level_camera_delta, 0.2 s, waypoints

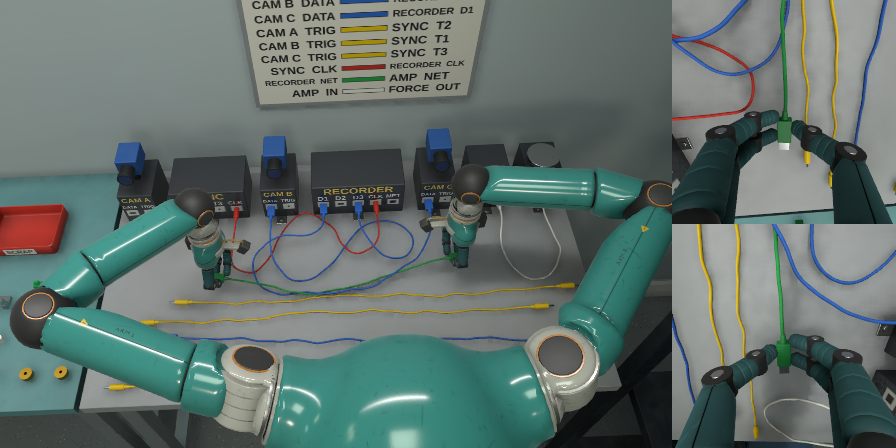R 217 1072 679, 0 100 0, -12 0 99, 11, tips 0 -15 144, 12 13 146, -12 13 146. L -277 1073 638, 0 100 0, -15 0 -99, 12, tips 0 16 145, 12 -13 146, -12 -13 146. Base. Camera 1913, -2 81 58, 100 3 0

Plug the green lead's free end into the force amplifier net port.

R500500500500500500489t500509497i500493497m500493497 L500500500500500500488t500494498i500505498m500505498 B500500500
